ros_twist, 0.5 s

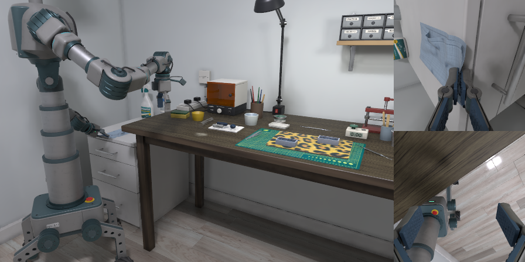R 451 -238 868, 0 0 -100, 0 -100 0, 96. L 246 310 611, 69 45 -57, -47 -32 -82, 2. Base. Camera 76 -1469 1151, 38 88 -29, 92 -40 0

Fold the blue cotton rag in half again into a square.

right_twist: {linear: {x: 0.000, y: 0.000, z: 0.000}, angular: {x: 0.00, y: 0.00, z: 0.00}}
right_gripper: {position: 0.096}
left_twist: {linear: {x: 0.022, y: 0.014, z: 0.059}, angular: {x: -0.34, y: 0.53, z: 0.00}}
left_gripper: {position: 0.000}
cmd_vel: {linear: {x: 0.000, y: 0.000}, angular: {z: 0.000}}
